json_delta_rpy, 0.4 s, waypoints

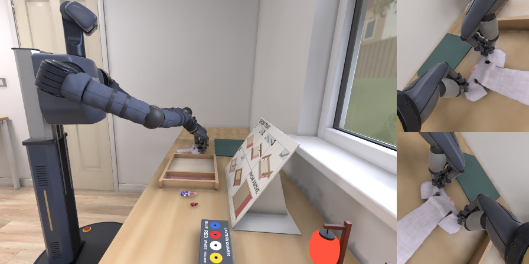R 622 136 25, 0 -1 -100, 94 34 0, 0, tips 15 41 125, 22 53 126, 2 49 125, -13 48 121, -28 49 109. L 637 257 24, 0 0 -100, -82 57 0, 0, tips 14 -41 126, 22 -52 126, 1 -50 126, -13 -47 121, -28 -49 109. Base. Camera 418 -974 408, 16 96 -24, 99 -16 2

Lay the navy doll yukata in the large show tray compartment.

{"right": {"position": {"x": -67.9, "y": 8.7, "z": 136.8}, "thumb": {"thumb_x": 5.3, "thumb_y": 37.5, "thumb_z": -20.3}, "index": {"index_x": -3.4, "index_y": -23.9, "index_z": -11.0}, "middle": {"middle_x": 3.0, "middle_y": -9.4, "middle_z": -5.0}, "ring": {"ring_x": 0.0, "ring_y": -0.2, "ring_z": -0.1}, "little": {"little_x": 0.1, "little_y": 0.0, "little_z": 0.0}}, "left": {"position": {"x": -66.4, "y": 10.0, "z": 137.5}, "thumb": {"thumb_x": 5.3, "thumb_y": -40.5, "thumb_z": -21.1}, "index": {"index_x": -3.6, "index_y": 24.3, "index_z": -11.0}, "middle": {"middle_x": 3.2, "middle_y": 10.9, "middle_z": -6.0}, "ring": {"ring_x": 0.0, "ring_y": -0.4, "ring_z": -0.3}, "little": {"little_x": -0.3, "little_y": -0.8, "little_z": -0.1}}}
